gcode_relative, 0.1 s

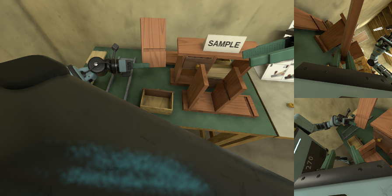R 443 -83 355, -27 81 -53, 94 8 -34, 50. L 479 225 168, 60 -79 -10, -54 -49 68, 16. Base. Head 28 58. Camera 123 32 536, 47 25 -85, 47 -88 0

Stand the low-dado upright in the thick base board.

T2 G91 G1 X-7.7 Y-8.5 Z2.8 A1.9 B-1.1 C-3.2 S0.2
